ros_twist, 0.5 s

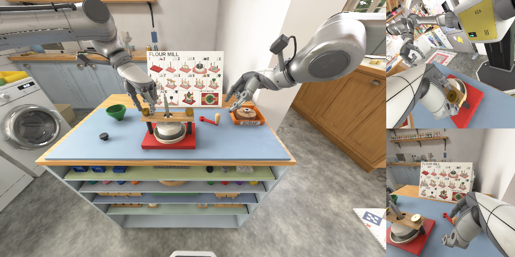R 520 -113 183, 0 58 -82, 100 -1 0, 28, tips 14 20 134, 17 81 135, 6 47 80, -11 44 71. L 534 177 146, -1 1 -100, 42 91 0, 22, tips 14 -24 134, 16 -78 135, 7 -47 77, -11 -43 70. Camera 141 1 383, 77 1 -63, 2 -100 0

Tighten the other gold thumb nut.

right_twist: {linear: {x: 0.000, y: 0.000, z: 0.000}, angular: {x: 0.00, y: 0.00, z: 0.00}}
right_gripper: {position: 0.028}
right_thumb: {thumb_x: 0.000, thumb_y: 0.000, thumb_z: 0.000}
right_index: {index_x: 0.000, index_y: 0.000, index_z: 0.000}
right_middle: {middle_x: 0.000, middle_y: 0.000, middle_z: 0.000}
right_ring: {ring_x: 0.000, ring_y: 0.000, ring_z: 0.000}
left_twist: {linear: {x: -0.001, y: 0.002, z: -0.001}, angular: {x: 0.02, y: 0.00, z: 1.72}}
left_gripper: {position: 0.022}
left_thumb: {thumb_x: 0.000, thumb_y: 0.000, thumb_z: 0.000}
left_index: {index_x: 0.000, index_y: 0.000, index_z: 0.000}
left_middle: {middle_x: 0.000, middle_y: 0.001, middle_z: 0.005}
left_ring: {ring_x: 0.000, ring_y: 0.000, ring_z: 0.000}
